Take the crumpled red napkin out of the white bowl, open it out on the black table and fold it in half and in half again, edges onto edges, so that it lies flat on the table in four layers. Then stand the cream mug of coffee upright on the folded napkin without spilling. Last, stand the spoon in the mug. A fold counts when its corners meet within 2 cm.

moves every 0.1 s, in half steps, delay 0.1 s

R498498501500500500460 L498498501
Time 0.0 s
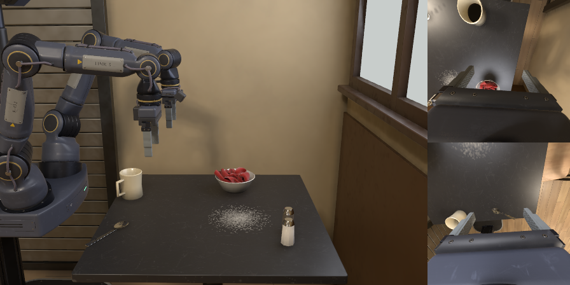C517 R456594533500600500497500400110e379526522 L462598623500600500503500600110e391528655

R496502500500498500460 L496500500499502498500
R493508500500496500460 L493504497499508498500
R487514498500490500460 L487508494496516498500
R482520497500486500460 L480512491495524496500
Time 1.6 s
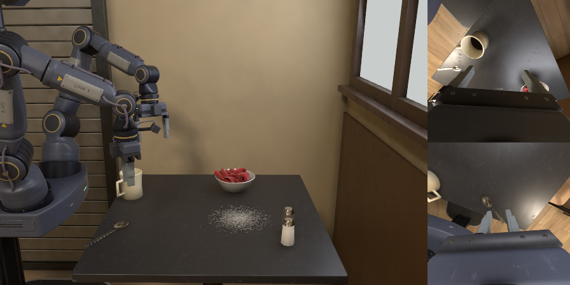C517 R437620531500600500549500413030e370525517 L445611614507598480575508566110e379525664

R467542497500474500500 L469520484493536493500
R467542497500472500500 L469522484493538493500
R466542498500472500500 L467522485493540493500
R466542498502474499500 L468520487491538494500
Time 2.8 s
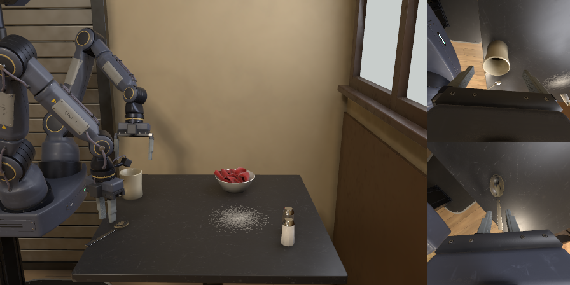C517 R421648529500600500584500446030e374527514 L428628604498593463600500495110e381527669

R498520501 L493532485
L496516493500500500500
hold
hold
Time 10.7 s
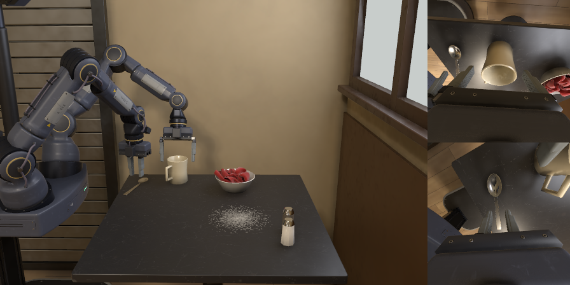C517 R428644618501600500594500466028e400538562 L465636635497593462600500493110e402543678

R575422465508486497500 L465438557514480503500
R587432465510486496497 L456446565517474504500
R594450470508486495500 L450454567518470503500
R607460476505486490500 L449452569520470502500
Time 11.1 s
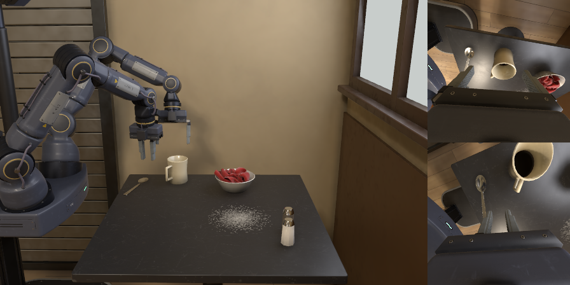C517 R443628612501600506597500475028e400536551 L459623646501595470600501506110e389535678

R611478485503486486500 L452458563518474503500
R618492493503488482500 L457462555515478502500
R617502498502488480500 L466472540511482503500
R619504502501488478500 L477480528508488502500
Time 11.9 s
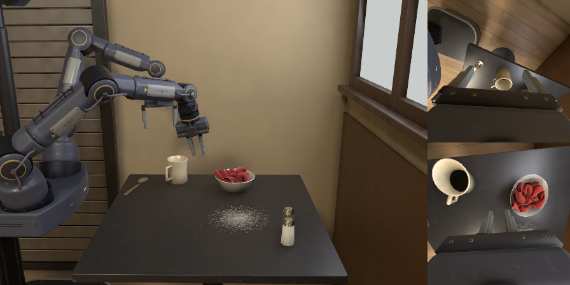C517 R490624610521597511598480492025e417552555 L447612664504599486595500531110e371527675

R546554506497496499500
R523548507498498504500
R507526503
hold
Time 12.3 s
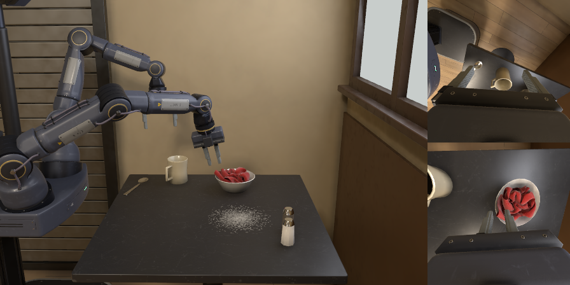C517 R502634611522597510598478496025e424566562 L447612664504599487595500531110e370527675

hold
R497498499
hold
hold
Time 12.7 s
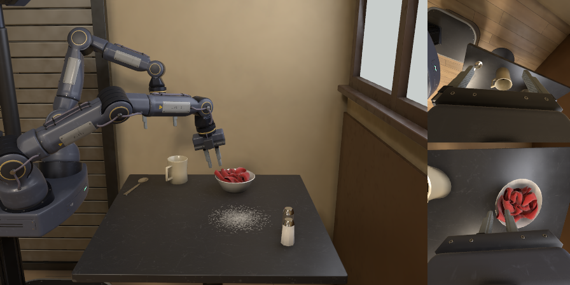C517 R502635611522597510598479496025e424567562 L447612664504599487595500531110e370527675

R502512499
R506526501
R506534501
R504530502
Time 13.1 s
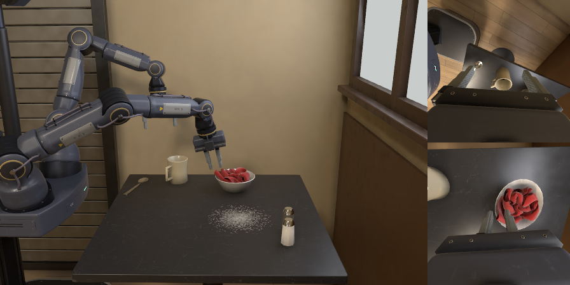C517 R503638611522597510598479496025e425569563 L447612664504599487595500531110e370527675

R503516501
hold
hold
R496498498500500500475
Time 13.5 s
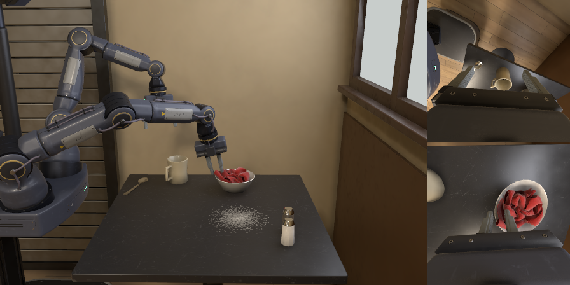C517 R504642612522597510598479496025e426572564 L447612664504599487595500531110e370527675

hold
hold
hold
hold
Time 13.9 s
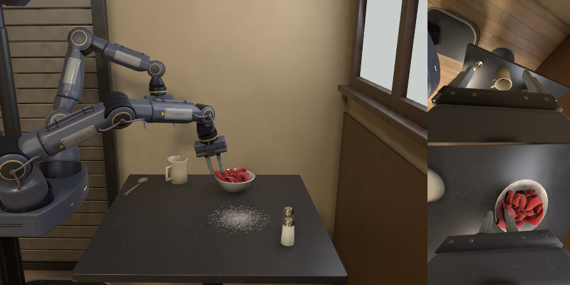C517 R503642612522597510598479496020e426572564 L447612664504599487595500531110e370527675

hold
R499494498
R501480497502500496500
R501458497503500493500
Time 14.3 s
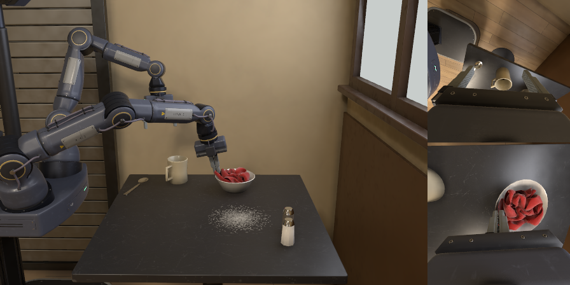C517 R504642612522597510598479496002e426572564 L447612664504599487595500531110e370527675

R502428496504500488500
R505404497507500484500
R508390495507500481500
R508382495507500481500
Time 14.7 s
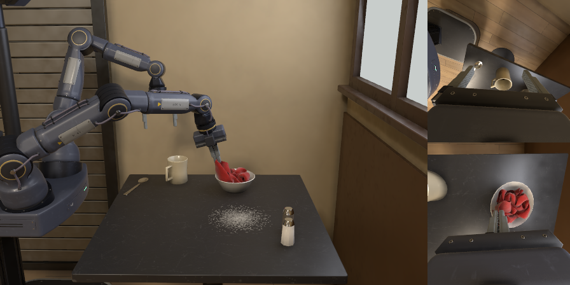C517 R505629611529595513596472495002e423564561 L447612664504599487595500531110e370527675

R507378496507500481500
R506380494507500481500 L497498499
R507378493508500479500
R508378495508500479500
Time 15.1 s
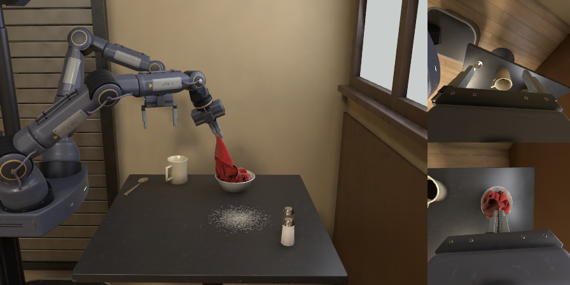C517 R507605611541590518591460493002e417553557 L447612664504599487595500531110e370527675

R506378494507500481500
R505382492507500481500
R500380488509500480500
R492380484508500479500
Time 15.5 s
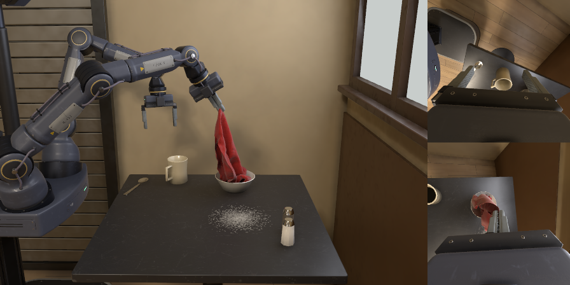C517 R508581610553582522585448491002e412547556 L447612664504599487595500531110e370527675

R486382478505502481500
R480384472504502483500
R473384467504502483500
R470388462504500483500
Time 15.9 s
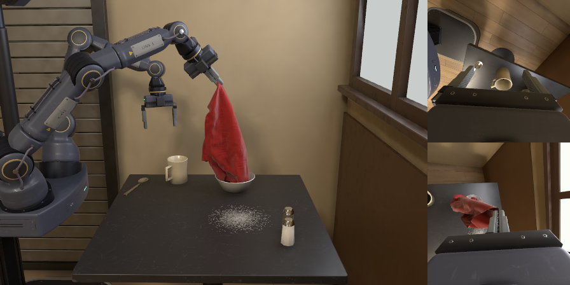C517 R506557606563573525577438488002e406540553 L447612664504599487595500531110e370527675

R464392461503500482500
R463394459503502482500
R457396454503502482500
R457408446502502485500
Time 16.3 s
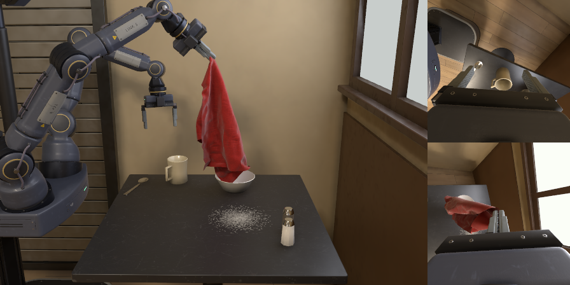C517 R500534598572564526569429486002e397533548 L447612664504599487595500531110e370527675

R458458429497502495500
R462514416492504505500 L500498496500500500460
R464556404489504512500 L509500480500498500460
R467572410488504515500 L519500462501496502460
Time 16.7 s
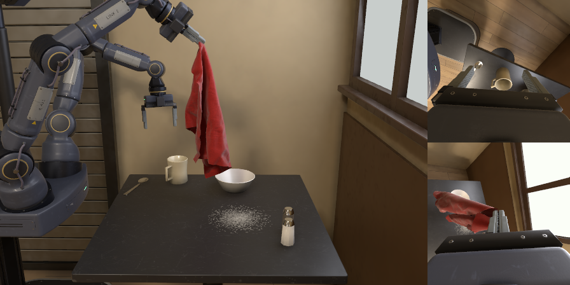C517 R492525585575561524565426486002e388527538 L447612664504599487595500531110e371527675

R470580413487504517500 L533502439503494501500
R470582413487504517500 L544502419503492501460
R468582411487504517500 L553504403506492501460
R468580411487504517500 L555504400506492501460
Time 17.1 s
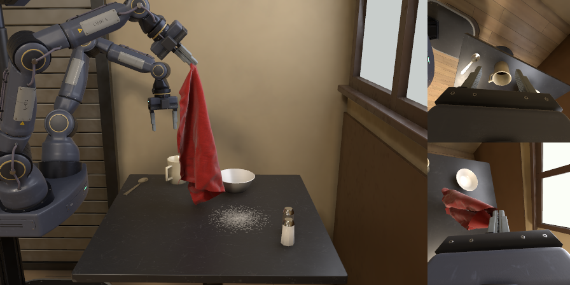C517 R486541567569571516573432490002e378525526 L453613653504599488594500535070e378528674

R470580410487504517500 L557504399506490501460
R471578415489502516500 L554502401503490501462
R469578416488502515500 L554506401503490501500
R470578413486504516500 L554510398503490501500
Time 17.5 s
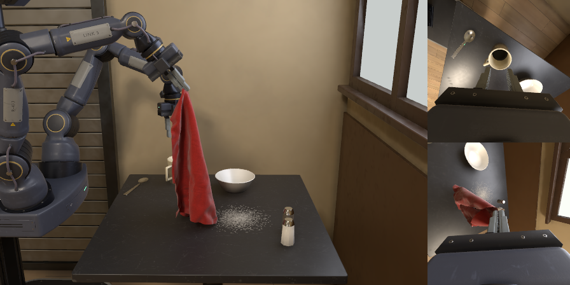C517 R480557549560579508580440494002e371524520 L465614632503600492591500541030e394533666

R472572421488504515500 L550518398506490501500
R476560435491502512500 L547524400506492501500
R480542453494502509500 L544532400503492501500
R488524472496502505500 L540538402503492501500
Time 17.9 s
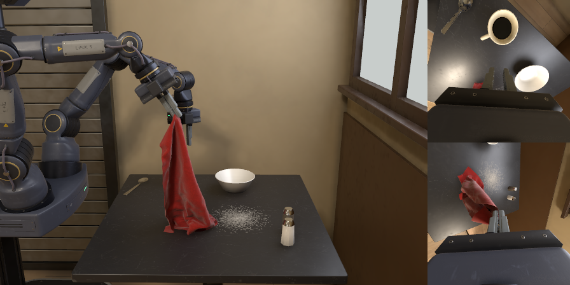C517 R475573533552585501585448497002e367524516 L476617611502600496588500547020e409540652

R494510490 L535544405503492501500
R498502497498500501500 L534550406503494501500
L530552408503494501500
L527548418503494501500
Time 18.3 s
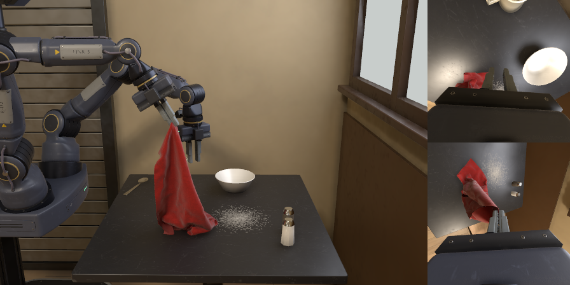C517 R473576529550586498586450497002e366524516 L484626591501600498586500552020e420551635

L519534439
L512522462500498500500
L507510484500498500500
L501504494
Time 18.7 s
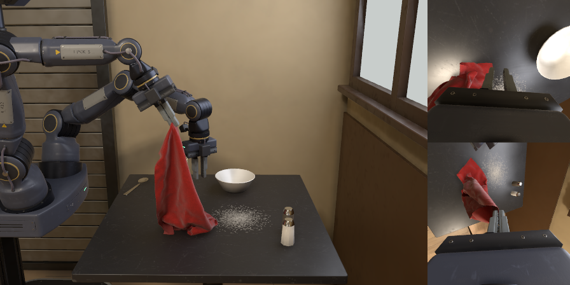C517 R474576529550586498586450497002e367524516 L488634577500600500584500554020e425563622

L498498501
hold
hold
hold
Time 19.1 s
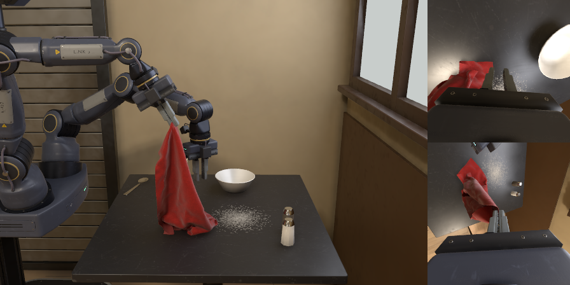C517 R474576529550586498586450497002e367524516 L489635577500600500584500555020e425564621

R498498504 L498498504
L499498506
hold
R498498504
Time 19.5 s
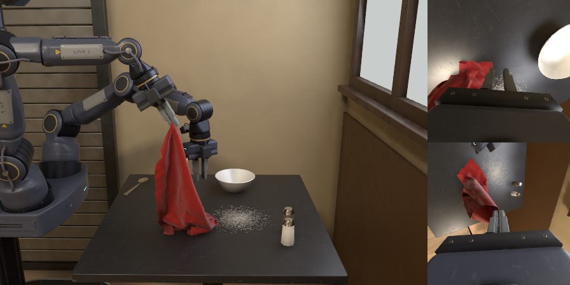C517 R474576529550586498586450497002e367524516 L489635577500600500584500555020e425564622

hold
hold
L495512492500496500500
L493528481500490500500
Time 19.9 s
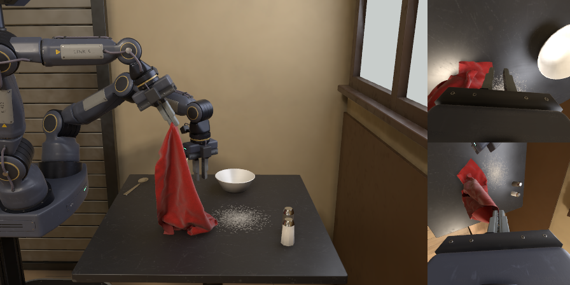C517 R474576529550586498586450497002e367524516 L489635577500600500584500555020e425564622

L489548471500486500500
L489556467499482498500
L489556471500486500500
L493548481500490500500
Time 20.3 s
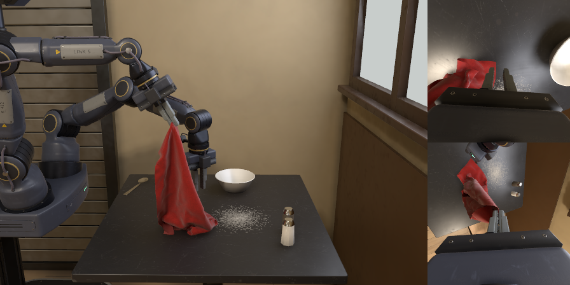C517 R474576529550586498586450497002e367524516 L487644572500600500578500562020e426568618

L495546492
L495546496
L498540501
L498534501
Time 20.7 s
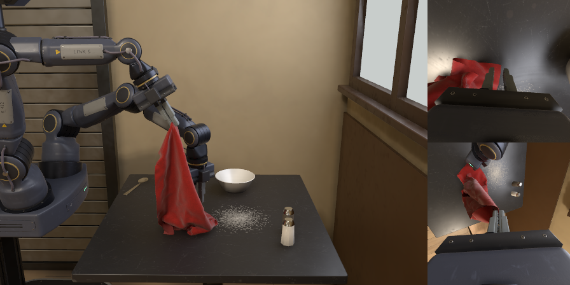C517 R474576529550586498586450497002e367524516 L486654569500600500575500566020e427573615

L499518503
hold
hold
L498500501500500500480
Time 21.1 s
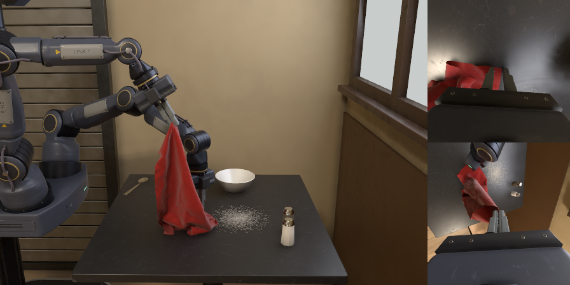C517 R474576529550586498586450497002e367524516 L487658569500600500575500566020e428575615

hold
hold
hold
hold
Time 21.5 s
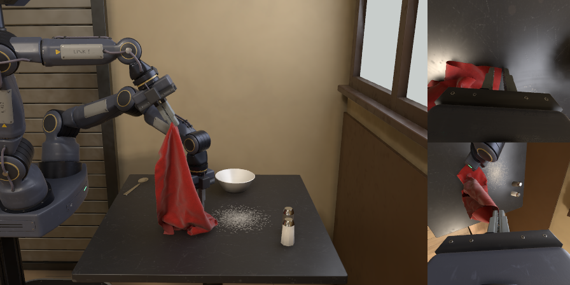C517 R474576529550586498586450497002e367524516 L486658569500600500575500566019e428575615

hold
hold
hold
R500498493 L499488503501502497500
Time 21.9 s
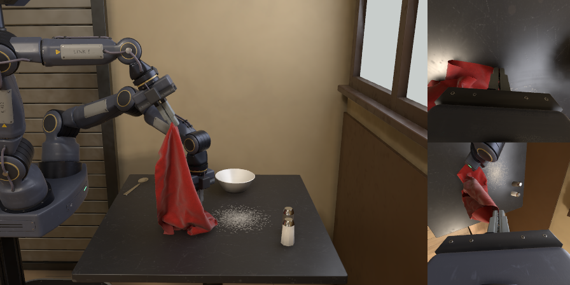C517 R474576529550586498586450497002e367524516 L487658569500600500575500566002e428575615

R503498475499498503500 L501468509500506496500
R510498451499496506500 L504438514501510494500
R515500429498494508500 L507410519502514492500
R519500413496494509500 L508390521503518489500
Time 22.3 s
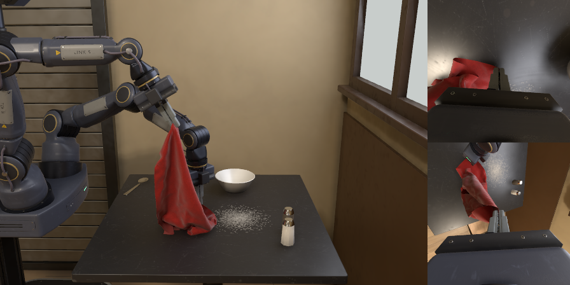C517 R475576524549587499587451498002e368525515 L487653570502600500578498563002e427571616

R519502406496494509500 L510384524503520489500
R520500403496494509500 L511384529504522488500
R521500402496492509500 L513386532504524488500
R521500402496492509500 L515386535505524485500
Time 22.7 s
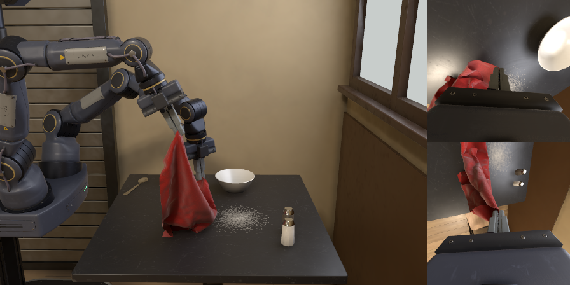C517 R479577505543590499590457503002e376528513 L489630574510599502585491552002e422559621

R521502402496492509500 L516388537505526485500
R506512411496494509500 L517386539505526485500
R481532432496496509500 L516388537505526485500
R453548459496498509500 L514388538504526483500
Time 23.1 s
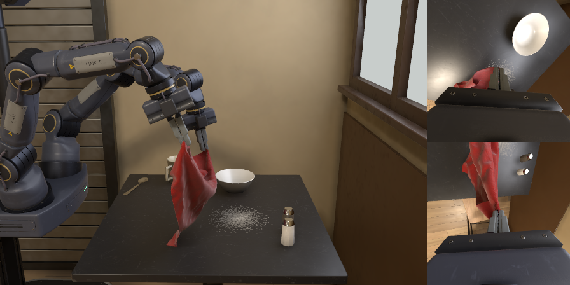C517 R483578485536593500593464509002e387535508 L493607581520598502592480535002e417550626

R433560487498498508500 L514388538504526483500
R424564507498500508500 L503412536503524489500
R420568512501500509500 L480456529503520493500
R422568511501500509500 L455512519502514499500
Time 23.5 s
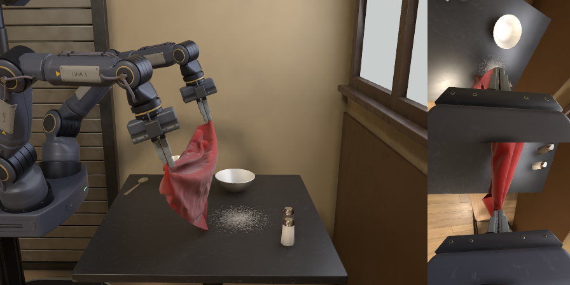C517 R471590480530595499595470511002e379532506 L496585589530595500594470517002e412544630

R422568511500500507500 L436556507502508503500
R422568511500500507500 L426584499501502509500
R425570511500500507500 L424594495500500512500
R432572512501500509500 L429594495499500510500
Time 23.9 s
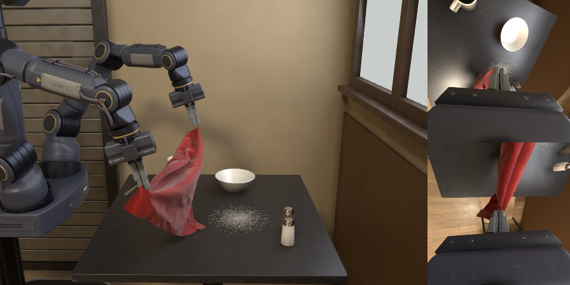C517 R456605482525597499596475511002e369528507 L484594590529596499595471510002e405536639

R438580515501500509500 L431596496499500510500
R447586514500500507500 L437598494501500509500e504504507
R456590516499500506500 L445604492501500509500
R466592517499500506500 L455608488501500509500
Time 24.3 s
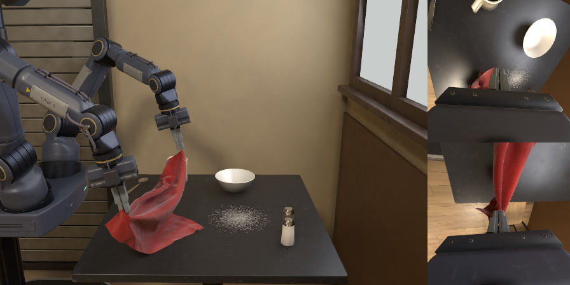C517 R443621485520598499597480511002e365528507 L471614589522597499597478511002e403535641

R470594516501500506500 L463608485500500507500
R475594516501500506500 L470608486500500507500
R478584514500500504500 L474602485499500506500
R482566513499500503500 L479584489499500506500
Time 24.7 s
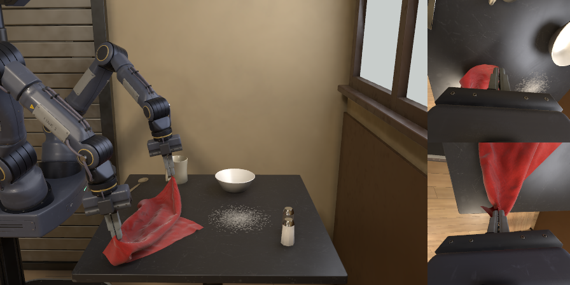C517 R437641488516599500598484511002e371531504 L463637586517599500598483511002e409539637

R487546510499500503500 L483560492
R493526507499500503522 L491534496
hold
R497500502 L498502501501500502500
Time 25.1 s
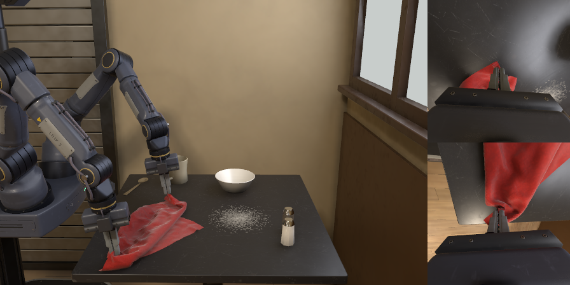C517 R435652489514599500598486511002e377534502 L460651584514599499598486511002e413544633

hold
L498498501
hold
R498486501
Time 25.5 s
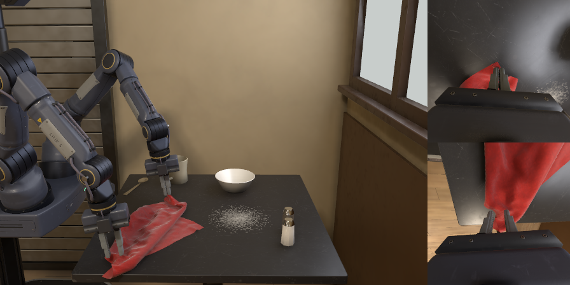C517 R434652490514599500599487511024e378534502 L460651584514599500598486511002e414545632

R498466501
R508444509499498498497
R523426521500494500500
R545432538499486503500
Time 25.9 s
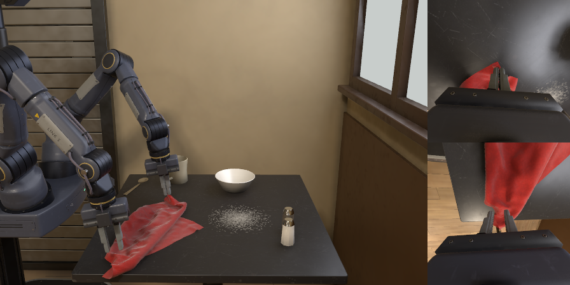C517 R435647490514599499598486511024e374532504 L460651584514599500598486511002e413545632

R565460551499478506500
R580486564499472506500
R583496569499470506500
R584498570499472506500
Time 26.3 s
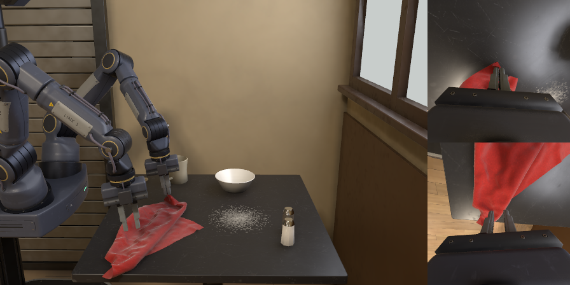C517 R447637499511599501596489525021e378532506 L460651584514599500598486511002e413545632

R584498570497472507500
R583498569498472504500
R585498569498472504500
R583498566499472506500
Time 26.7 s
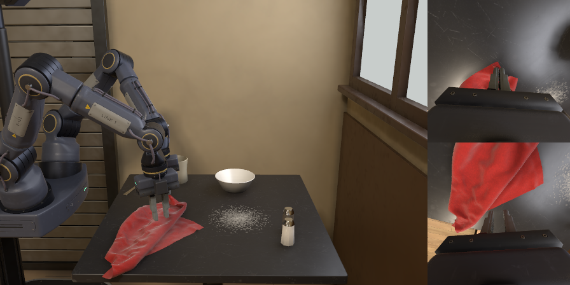C517 R465637514506600501590494544021e394539509 L460651584514599500598486511002e413545632

R584498570499472506500
R579498566498474504500
R569498558498476504500
R554498544499482503500
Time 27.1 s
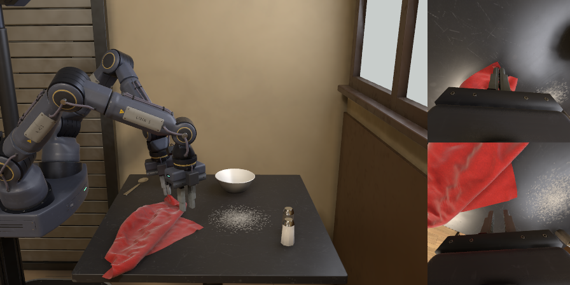C517 R482637527502600501580498561021e409548516 L460651584514599500598486511002e413545632

R538498531499488503500
R519498516500494500500
hold
hold
